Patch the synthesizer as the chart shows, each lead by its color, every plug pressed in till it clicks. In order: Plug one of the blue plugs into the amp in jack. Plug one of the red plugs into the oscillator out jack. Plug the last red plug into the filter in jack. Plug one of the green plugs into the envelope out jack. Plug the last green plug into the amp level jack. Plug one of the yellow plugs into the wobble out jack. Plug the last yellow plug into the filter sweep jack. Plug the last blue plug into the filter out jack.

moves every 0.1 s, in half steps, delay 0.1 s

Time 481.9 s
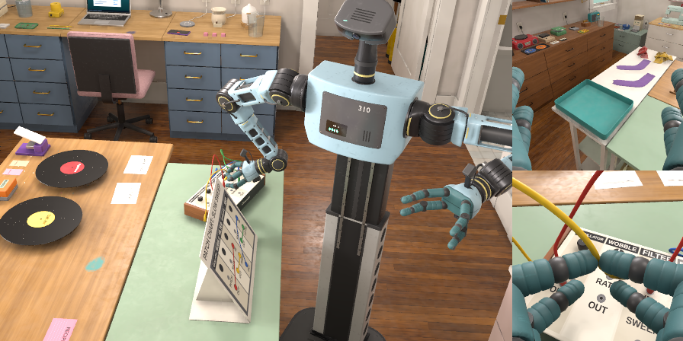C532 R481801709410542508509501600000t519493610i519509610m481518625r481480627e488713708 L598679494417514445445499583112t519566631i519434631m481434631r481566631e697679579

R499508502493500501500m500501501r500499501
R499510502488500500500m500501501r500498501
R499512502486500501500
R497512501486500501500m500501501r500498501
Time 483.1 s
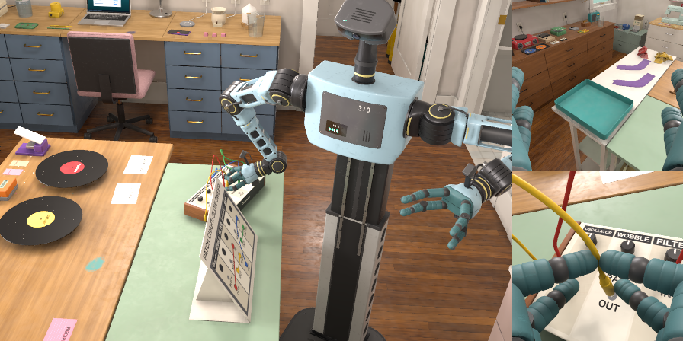C532 R481805709409541500509519598000t519493610i519509610m481522628r481475630e491715709 L598679494417514445445499583112t519566631i519434631m481434631r481566631e697679579

R500502500498500499500m500502501
hold
Rm500502501
hold
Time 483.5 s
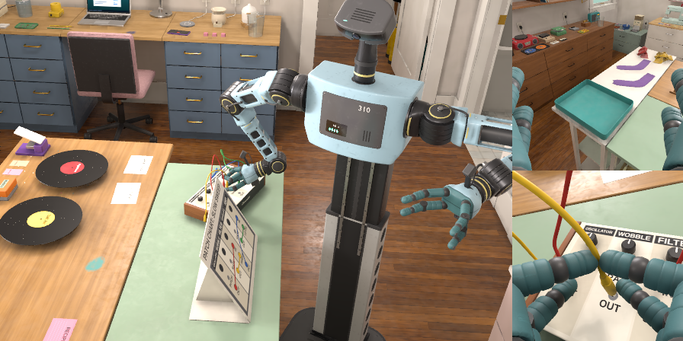C532 R481806709409541500509520598000t519493610i519509610m481524629r481474631e491715709 L598679494417514445445499583112t519566631i519434631m481434631r481566631e697679579

hold
Rm500502501
hold
hold
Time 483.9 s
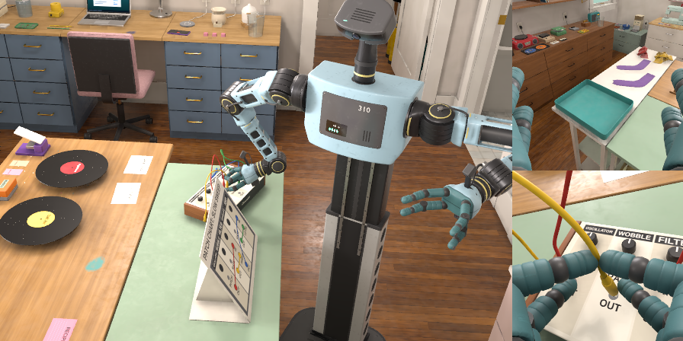C532 R481806709409542500509520598000t519493610i519509610m481526630r481474631e491715709 L598679494417514445445499583112t519566631i519434631m481434631r481566631e697679579

Rm500502501
hold
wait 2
R497504501497500501500
R496508500
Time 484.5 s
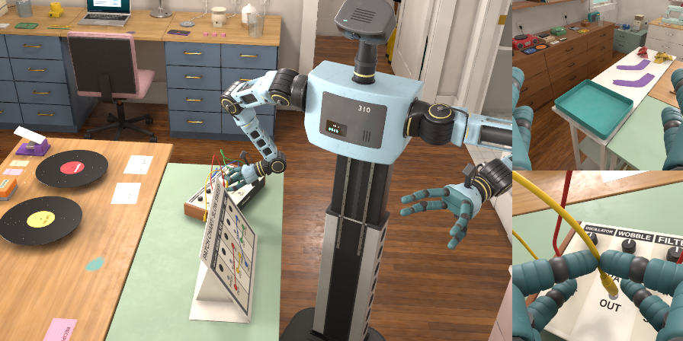C532 R481806709409542500509520598000t519493610i519509610m481528631r481474631e491715709 L598679494417514445445499583112t519566631i519434631m481434631r481566631e697679579

R494514499495500502500
R494516499495500502500
R493516501493500501500
R493516501493500501500
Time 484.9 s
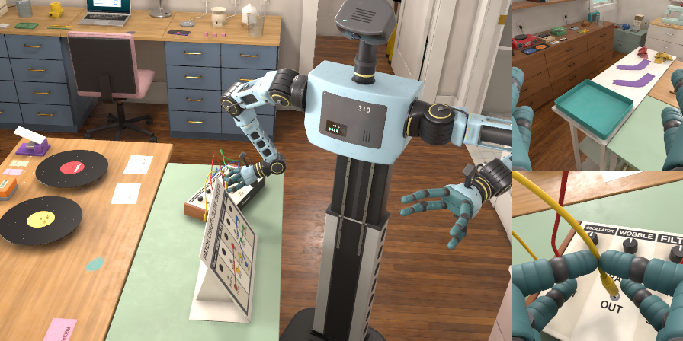C532 R480808709409541498509523597000t519493610i519509610m481528631r481474631e492717709 L598679494417514445445499583112t519566631i519434631m481434631r481566631e697679579

R491516500493500501500
R491516500
R494514499496500500500
hold
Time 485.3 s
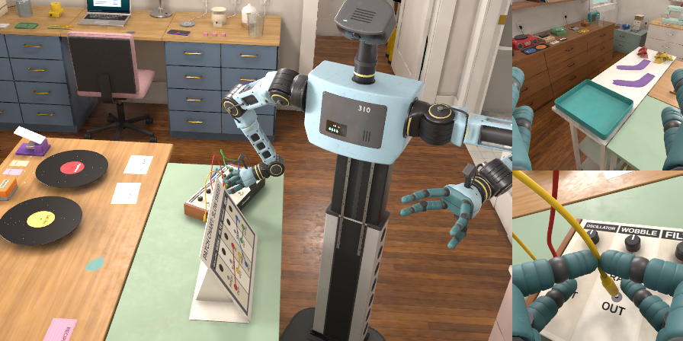C532 R478810709409540497508526596000t519493610i519509610m481528631r481474631e493718709 L598679494417514445445499583112t519566631i519434631m481434631r481566631e697679579

R497504501497500501500
hold
hold
R500500500
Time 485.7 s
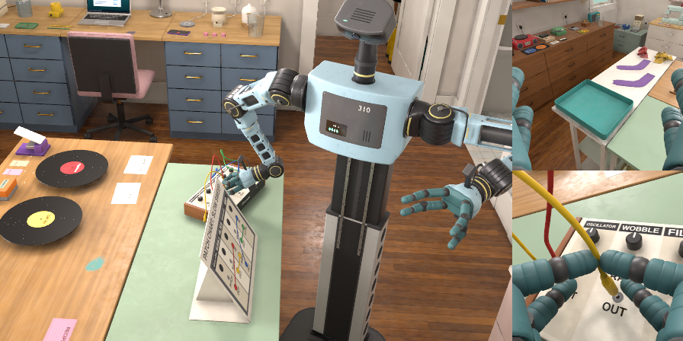C532 R478811709408540496508527596000t519493610i519509610m481528631r481474631e494718709 L598679494417514445445499583112t519566631i519434631m481434631r481566631e697679579

hold
hold
hold
R499504502
R497508501
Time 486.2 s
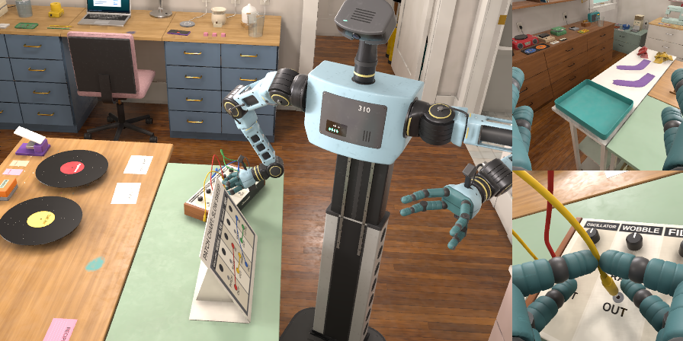C532 R478811709408540496508527596000t519493610i519509610m481528631r481474631e494719709 L598679494417514445445499583112t519566631i519434631m481434631r481566631e697679579

R497512501
R500514500
R500516500
R502516501
